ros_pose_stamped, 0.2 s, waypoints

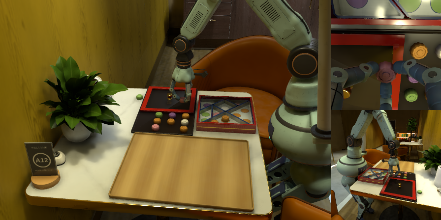R 425 -59 821, 1 0 -100, 34 94 0, 25, tips 0 -20 147, 18 10 147, -18 11 146. Base. Camera 93 1235 1538, 26 -82 -50, -96 -29 -2
pose: {position: {x: 0.4250, y: -0.0586, z: 0.8213}, orientation: {x: 0.171, y: 0.985, z: -0.001, w: 0.005}}
gripper: {position: 0.0255}
thumb: {thumb_x: 0.0000, thumb_y: -0.0204, thumb_z: 0.1466}
index: {index_x: 0.0183, index_y: 0.0101, index_z: 0.1466}
middle: {middle_x: -0.0181, middle_y: 0.0105, middle_z: 0.1460}
base: {forward: 0.0000, left: 0.0000, turn_left: 0.000}

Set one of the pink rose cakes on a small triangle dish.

pose: {position: {x: 0.3779, y: -0.0581, z: 0.8213}, orientation: {x: 0.171, y: 0.985, z: -0.001, w: 0.001}}
gripper: {position: 0.0109}
thumb: {thumb_x: 0.0000, thumb_y: -0.0156, thumb_z: 0.1447}
index: {index_x: 0.0133, index_y: 0.0081, index_z: 0.1446}
middle: {middle_x: -0.0141, middle_y: 0.0085, middle_z: 0.1450}
base: {forward: -0.0002, left: 0.0001, turn_left: 0.000}
